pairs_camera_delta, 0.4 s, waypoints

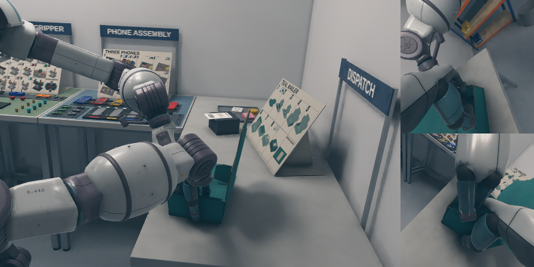R -9 220 1031, 1 94 35, 21 -34 92, 18, tips 21 42 152, 29 80 153, 6 80 154. L -68 141 1053, 26 81 53, -27 -46 84, 25, tips 24 -27 133, 25 -90 135, 8 -54 93. Base. Camera 1447, 4 -93 -36

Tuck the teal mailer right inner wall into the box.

R: position x=+0 y=+0 z=-1 grip=-15 thumb thumb_x=+3 thumb_y=+19 thumb_z=-6 index index_x=+0 index_y=-13 index_z=-4 middle middle_x=+0 middle_y=-8 middle_z=-3 | L: position x=-1 y=-1 z=+0 grip=+1 thumb thumb_x=+0 thumb_y=+0 thumb_z=+0 index index_x=+0 index_y=+0 index_z=+0 middle middle_x=+0 middle_y=+0 middle_z=+0 | base forward=+0 left=+0 turn_left=+0.0
